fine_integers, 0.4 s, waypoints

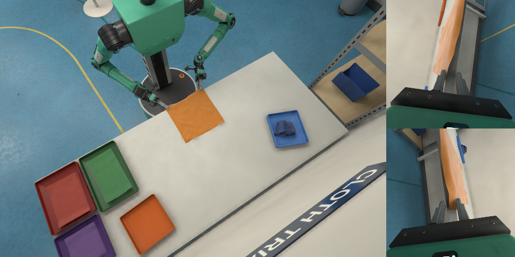R 396 -153 772, 85 48 -23, 27 0 96, 28. L 396 112 773, 85 -47 -24, -27 -1 -96, 26. Base. Camera 1022 -309 2015, -31 17 -94, 52 85 -1
39577,-15250,77187,11826,17486,14894,2770,39571,11210,77264,-11961,17368,-14804,2602,0,0,0

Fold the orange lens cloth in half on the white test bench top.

38991,-15211,78122,11898,17526,14840,1014,39026,11245,78246,-12018,17436,-14745,1085,-4,-5,-2
